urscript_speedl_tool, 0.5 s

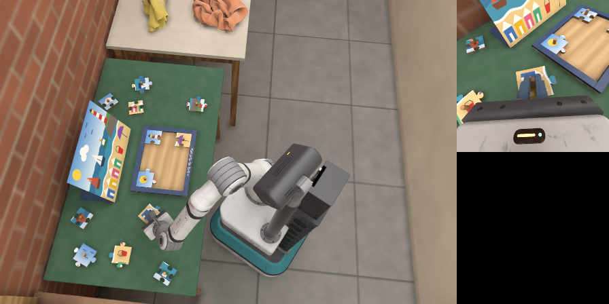R -302 1476 347, -51 64 57, 75 0 67, 10. Base. Camera 1560, 1 92 39, 100 -1 0

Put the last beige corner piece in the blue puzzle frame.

speedl(in_tool([0.023, 0.054, 0.003, 0.47, -0.18, -0.43]), a=5)
rq_move(254)
set_base([0.000, 0.000, 0.000])
